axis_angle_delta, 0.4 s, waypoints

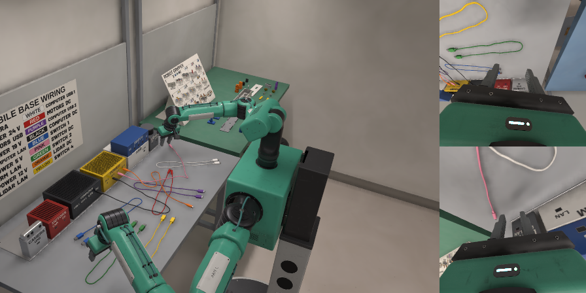R 677 -392 73, 28 -15 -95, 49 87 0, 32. L 457 449 174, 38 -14 -91, 34 94 0, 60. Base. Camera -152 1166 1178, 27 -80 -53, -92 -37 9

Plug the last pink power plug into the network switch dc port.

right position: -0.7 -6.5 -1.2; rotation: 0.07 0.18 -0.98 7.8; gripper: 3.6
left position: 0.0 0.0 0.0
base: 0.0 0.0 0.0
